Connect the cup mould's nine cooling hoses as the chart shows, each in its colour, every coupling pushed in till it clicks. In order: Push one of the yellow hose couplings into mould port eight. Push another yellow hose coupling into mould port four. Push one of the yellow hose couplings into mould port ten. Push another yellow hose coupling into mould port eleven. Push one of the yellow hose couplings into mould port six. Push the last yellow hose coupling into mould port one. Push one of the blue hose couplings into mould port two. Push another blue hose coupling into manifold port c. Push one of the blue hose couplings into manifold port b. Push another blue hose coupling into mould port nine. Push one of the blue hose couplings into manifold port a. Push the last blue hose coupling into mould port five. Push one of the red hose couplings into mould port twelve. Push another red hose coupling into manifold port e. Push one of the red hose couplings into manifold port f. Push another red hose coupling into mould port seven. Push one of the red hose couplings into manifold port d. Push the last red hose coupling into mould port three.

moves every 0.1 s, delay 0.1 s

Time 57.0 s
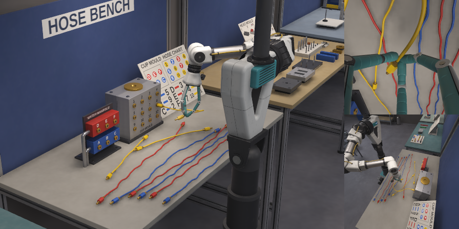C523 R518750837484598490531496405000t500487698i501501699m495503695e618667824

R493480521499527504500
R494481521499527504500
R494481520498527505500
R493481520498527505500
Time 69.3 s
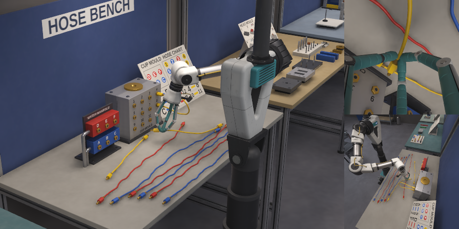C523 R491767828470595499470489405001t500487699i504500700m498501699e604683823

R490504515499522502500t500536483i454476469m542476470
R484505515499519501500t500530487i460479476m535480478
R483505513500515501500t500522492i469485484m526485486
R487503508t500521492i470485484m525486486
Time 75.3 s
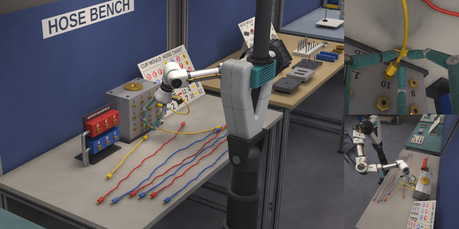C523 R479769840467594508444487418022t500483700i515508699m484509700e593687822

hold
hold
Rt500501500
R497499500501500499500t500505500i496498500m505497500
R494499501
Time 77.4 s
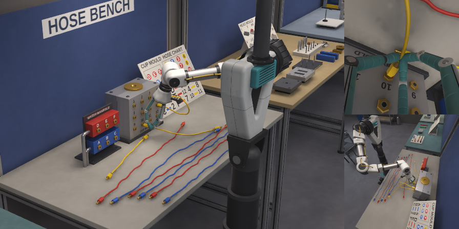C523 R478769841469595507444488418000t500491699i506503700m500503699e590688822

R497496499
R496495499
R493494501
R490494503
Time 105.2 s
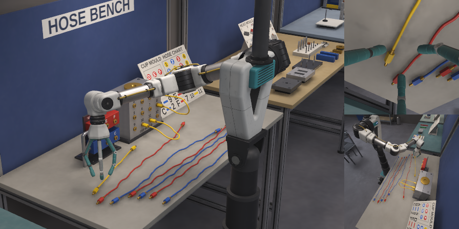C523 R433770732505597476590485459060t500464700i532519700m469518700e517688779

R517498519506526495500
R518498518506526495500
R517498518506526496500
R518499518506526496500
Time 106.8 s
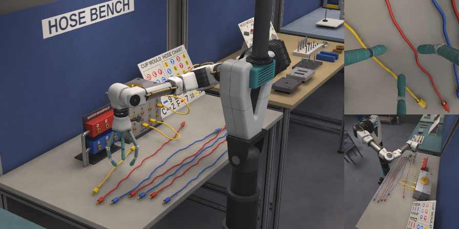C523 R452769757501600495504495400060t500464700i532519700m469518700e535693797

R515498520506526500500
R515498519505526500500
R515499520505527501500
R515499519505527501500
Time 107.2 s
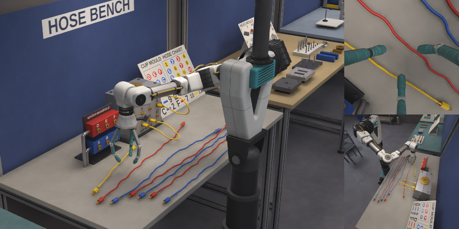C523 R456769763500600500477500403060t500464700i532519700m469518700e540695800

R514499520505527501500
R514499520505527501500
R511498520505527502500
R509498521505527503500
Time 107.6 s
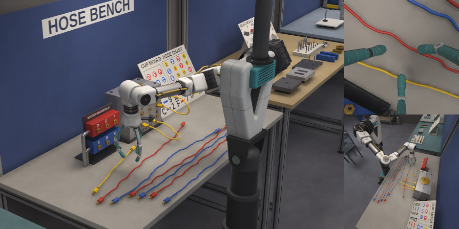C523 R461769771500600505447504415060t500464700i532519700m469518700e546697803

R505498521505527503500
R503499522505527503500
R499499523504526503500
R497499524504526504500
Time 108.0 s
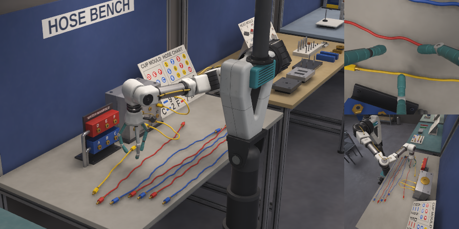C523 R462769777499600510428506431060t500464700i532519700m469518700e548698804

R496499524504526504500e503501501
R496499523505527505500
R496498523505527505500
R496499523505526505500
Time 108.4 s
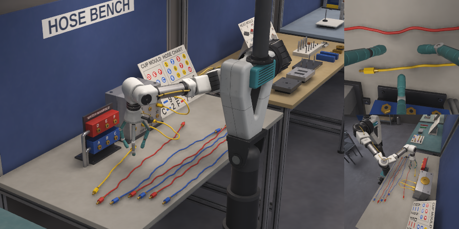C523 R461769786498599515410504457060t500464700i532519700m469518700e550699804

R496499523504526505500
R496499523504526506500
R495498523504526506500
R496498523504526507500
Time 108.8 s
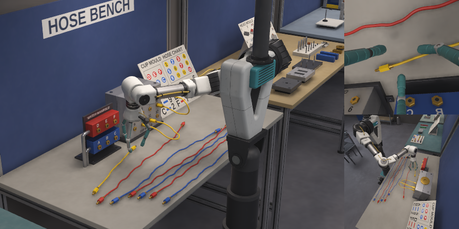C523 R460769793497598519402501479060t500464700i532519700m469518700e550701803

R496499522504526507500
R496499522504526507500
R496499521504525507500
R496498520504523507500
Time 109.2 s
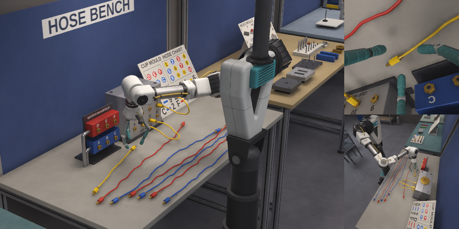C523 R458769800496597524400494507060t500464700i532519700m469518700e551702802

R497498517503519506500
R498499513502515505500
hold
R500499503501505502500
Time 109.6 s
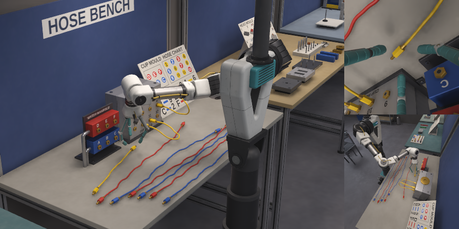C523 R457768806495596527404488527060t500464700i532519700m469518700e551704801

hold
hold
hold
R500499499
hold
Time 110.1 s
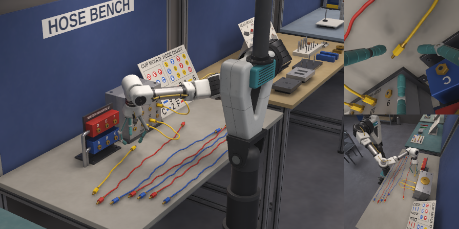C523 R457768807495596528405487529060t500464700i532519700m469518700e551704801

R498505499500501500500t500506500i495497500m505497500
R495515499500503499500t500512500i490494500m510494500e492501495
R493525500500504499500t500512500i489493500m511494500e490503491
R493530500501504499500t500512497i486491496m514492496e490505489
R495529499t500502500i498499500m502499500
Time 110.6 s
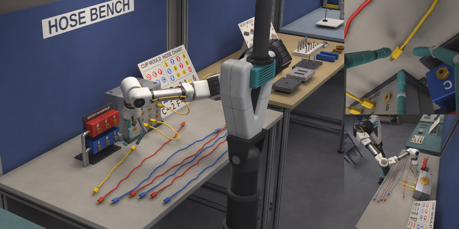C523 R456773807497596528406488531035t500477700i521512700m479512700e549705799

R498525499i501501501m499501501
R499518498
hold
hold
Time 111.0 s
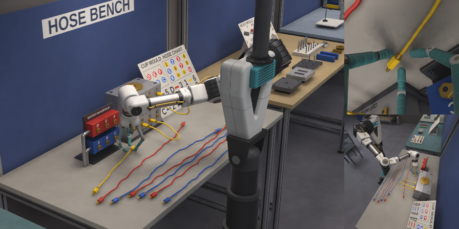C523 R455780807497596528406488533032t500477700i519511700m481511700e548707797

hold
hold
Rt500506500i496497500m505497500
R500503499
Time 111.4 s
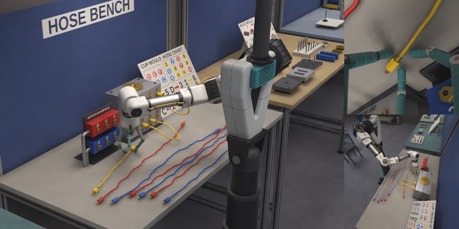C523 R455781807497596528406487533029t500479700i518511699m482511700e548707796

R501504500t500506500i496497500m505497500
Rt500505500i497498501m505497500
Rt500505500i497498501m505497500
Rt500505500i497498500m505497500
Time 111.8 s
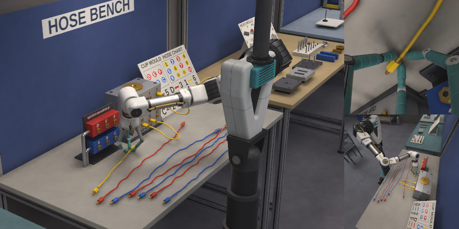C523 R455781807497596528406487533015t500487700i512508699m488507700e548707796

Rt500499500i496497500m500500499
Ri496497500
Rm500499499
Ri496497500m500499500
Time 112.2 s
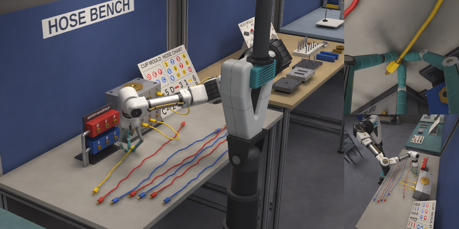C523 R454781807497596528406487533013t500487699i509506699m488508699e548707796

Ri496497500
Ri496497500
Ri495496500
R502500499
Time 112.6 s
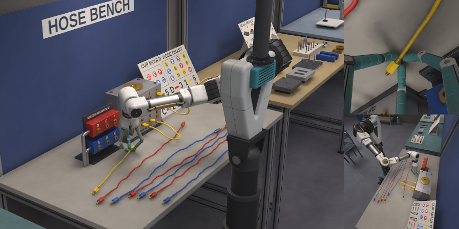C523 R454781807497596528406487533012t500486699i506505700m487508700e548707796

R502489499i495496499
R504475500500498500500i494495499
R511463505499492500500t500508497i489492494m511494496
R520458510498485499500t500523491i474484484m527484487
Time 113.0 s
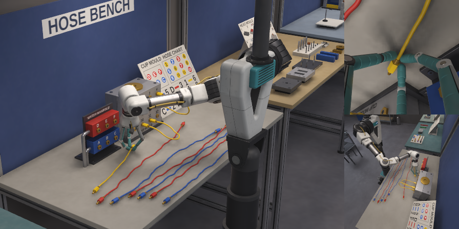C523 R455777808496596528406487531007t500485699i502502700m490506699e549706798

R528463514498479499500t500524491i473483484m526484487
R532470516498475499500t500523491i472483484m523486488
R534477517499473499500t500527488i467480479m527484485e545482533
R534480517499473499500t500531486i462478475m532481481
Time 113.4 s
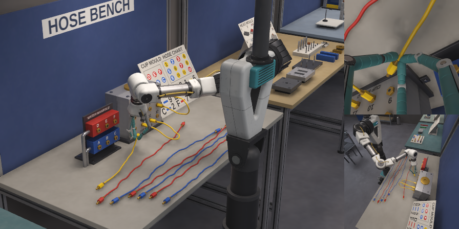C523 R464767812491596525401488508001t500487698i502501699m495503696e561701808

R534481517500473499500
R534482517500473500500t500531486
R534482517500473500500
R534482517500473500500
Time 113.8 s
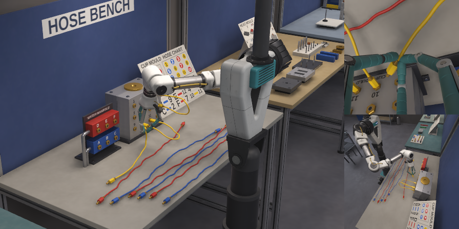C523 R473762818484596521403489480000t500488698i502501699m496503696e575696816

R534482517501473501500
R534482517501473501500
R534482517502473502500
R533482518502473502500
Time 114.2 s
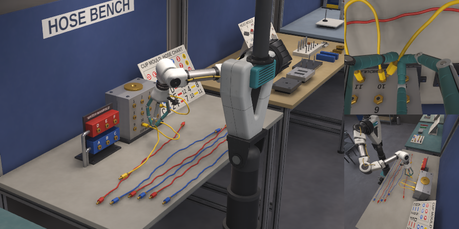C523 R482757822479596518411488457000t500488698i501501699m496503696e586691820

R529484519503473502500
R523486520503474502500
R511491521502475502500
R499496522502476501500
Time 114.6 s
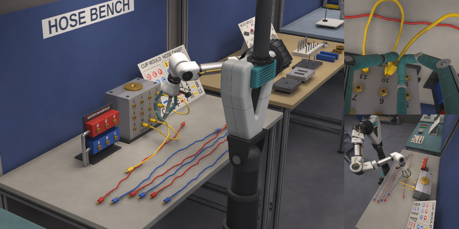C523 R490753829472595513429488431000t500488698i501502699m495503696e602682823

R489501520501480501500
R485504517501484500500
R487503510
hold
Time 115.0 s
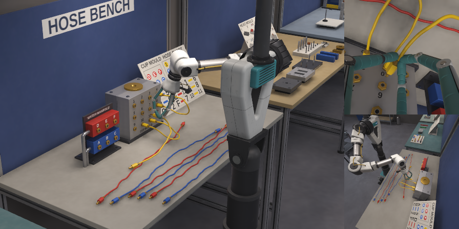C523 R487754835469595508443488419000t500488698i501502699m495503696e601681824

R497499501
hold
hold
hold
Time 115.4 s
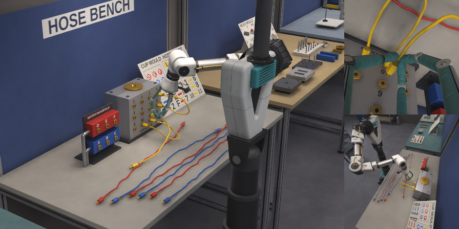C523 R486754835469595508444488418000t500488698i501502699m495503696e600681824

hold
hold
R500498498
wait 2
R493498501500499500500
R486499504499499499500
R482499506
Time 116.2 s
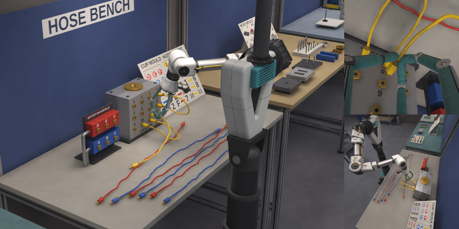C523 R485754835469595508444488418000t500488698i501502699m495503696e598682824

R483500507
R485499507
R488498507
R489498507
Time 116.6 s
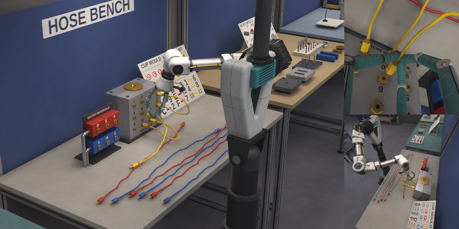C523 R480754838470595506444488418000t500488698i501502699m495503696e594682824

R488498506
R488497507
R486496507t500533485i460476473m534480480
R485495508t500537482i456473468m538478475e485497501
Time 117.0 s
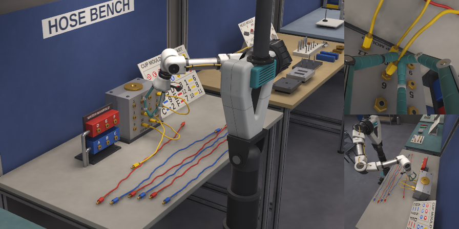C523 R477754840470595506444488418000t500488698i501502699m495503696e589683823

R484496508t500541479i451471463m543475471
R484494509t500543477i449470460m544474468
R483494510m544474469
hold
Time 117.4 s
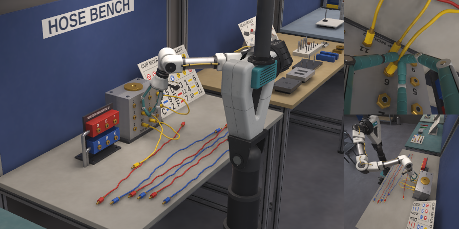C523 R475754841472596506444488418000t500488698i502502699m497503695e586682823

hold
R490494504
R493495502
R496496500
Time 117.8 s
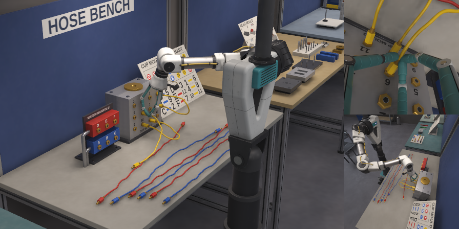C523 R475754842472596506444488418000t500488698i502502699m497503695e585682823

R498496499
R498496499
R498496499
hold
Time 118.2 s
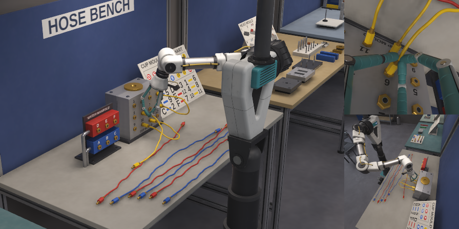C523 R475754841471596506444488418000t500488698i501501699m497503695e587682824

hold
hold
R503486495t500537481i455474466m538477474
R509476490501499500500t500514493i482489487m514491492
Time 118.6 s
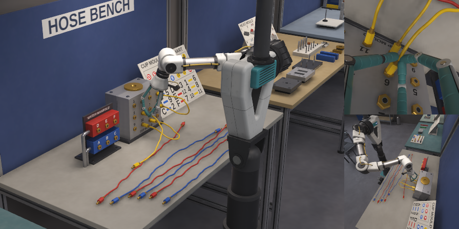C523 R475754841471595506444488418000t500488698i501501699m497503695e587682824

R517469478501493499500t500486500i517509499m484509502
R524468467502486497500t500477501i530517501m473516504
R526476459502479496500t500474503i530519503m473517505
R521492458502475495500t500488501i517510501m485509502
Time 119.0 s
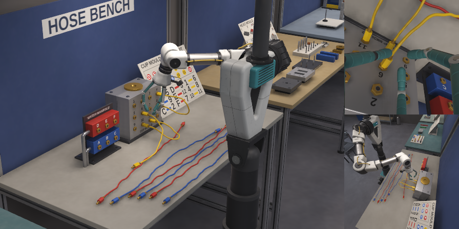C523 R480746835471596506450490414043t500469699i523513699m476513699e592680825

R514504460501473494500i504503500m496502500
R511508460500473495500
R510510460500473495500
R508511460500472496500
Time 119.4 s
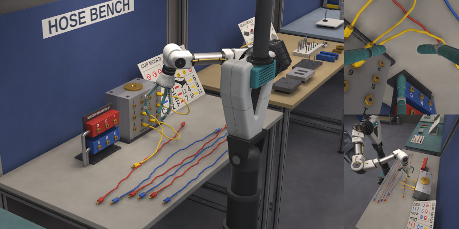C523 R485747822476597499479493403061t500463699i532518699m468518699e594678825

R504512461500472496500
R498512463500472497500
R493513464499472497500
R488514465499472498500e476505497
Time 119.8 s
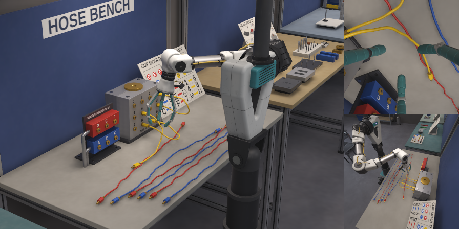C523 R486751810481598492507494400061t500463699i532518699m468518699e591680824

R483515466499472498500
R480515466499472499500
R478516466498472499500
R477516467498472500500
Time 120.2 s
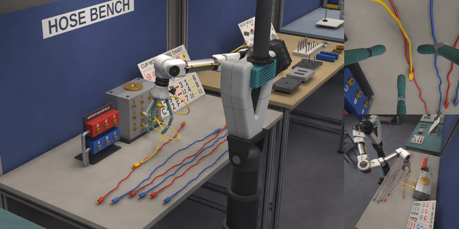C523 R481756800486598486536492407061t500463699i532518699m468518699e582682823

R477516466497473500500
R477516466497473500500
R477516466497473501500
R478516466497473501500
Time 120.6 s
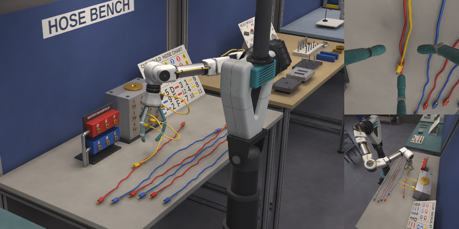C523 R474762790491597480561489421061t500463699i532518699m468518699e571685820

R479516468496474502500
R480514470496475502500
R484512474496479502500
R487509480497484502500
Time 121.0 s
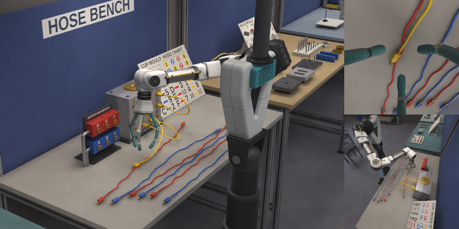C523 R468766780496596474579487441061t500463699i532518699m468518699e561688816

R492505487
R496502492
R499500496500498501500
hold
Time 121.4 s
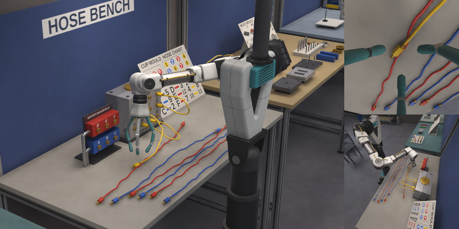C523 R466768777497596472584487447061t500463699i532518699m468518699e558689814

hold
hold
R503510496500504500500t500502500i498499500m502499500
R506520494500508500500t500508500i493496500m507496500
R507529493500509499500t500511500i490494500m510495500
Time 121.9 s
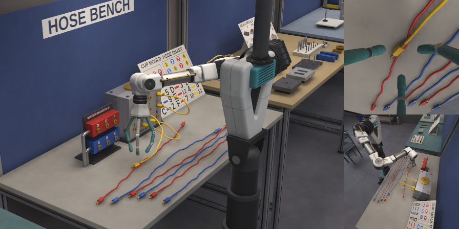C523 R466769777496596472584488447058t500464699i530518699m469517699e559690814

R505530495501508500500t500511500i490494500m510495500
R503527497t500510498i487493497m513493497
R501521498t500500501i499500500m501500500
R501513498t500504500i494496499m506496499
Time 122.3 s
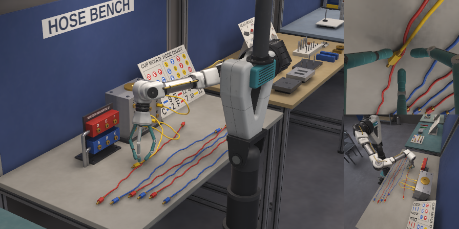C523 R468778776494596473579488440026t500479698i516509698m484510698e561695812

Rt500519494i478487492m521487492
Rt500504499i496498499m504498499
Rt500492502i510506503m490506503
Rt500486505i517510506m486508505
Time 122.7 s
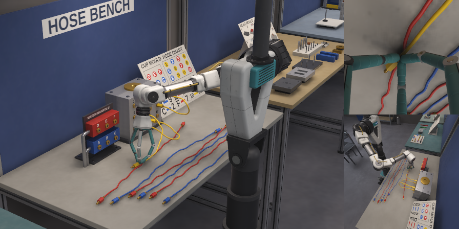C523 R468781776494596473579488440008t500486697i507504695m492505696e561695812

Rt500494502i510505503
Rt500499501i502501501
Rt500504499i497498499m502499500
R500500499t500507500i495497500m504498500
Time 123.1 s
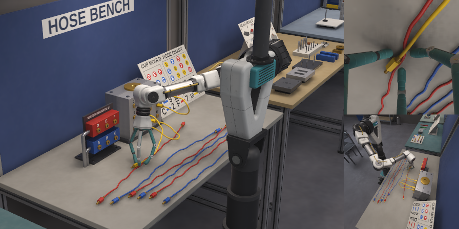C523 R468781776494596473579488440031t500478700i519511700m481511699e561695812

Rt500506500m504498500
Rt500505500i496498500m504498500
Rt500506500i495497500m504497500
Rt500506500m504497500
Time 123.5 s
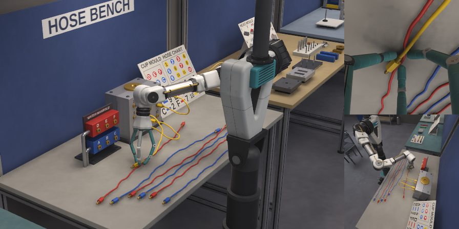C523 R468781776494596473579488440019t500485700i514508700m486508699e561695812

R500498498t500506500i496497500m504497500
Rt500500499i495497500m499500500
Ri494497499m499500499
Ri494496499
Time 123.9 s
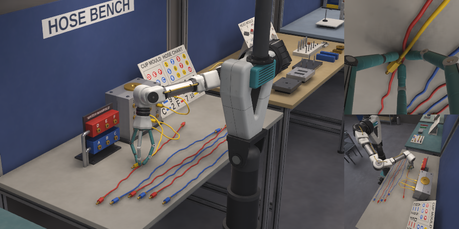C523 R468781776494596473579488440014t500487700i509506700m487508700e561695812

Ri494496499
Ri495496499
Ri495496499
Ri495496499
